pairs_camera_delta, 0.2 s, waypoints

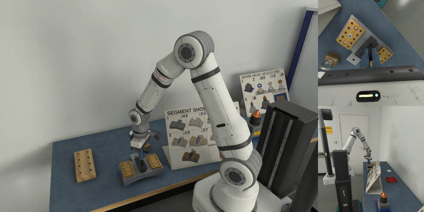R -80 232 997, 0 88 48, -36 45 -82, 5. Base. Camera 806, 0 -88 -47

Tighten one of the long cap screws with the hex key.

position x=+0 y=-2 z=-1 rotation rx=-0.1 ry=-13.6 rz=-7.4 grip=-5 | base forward=+0 left=+0 turn_left=+0.0
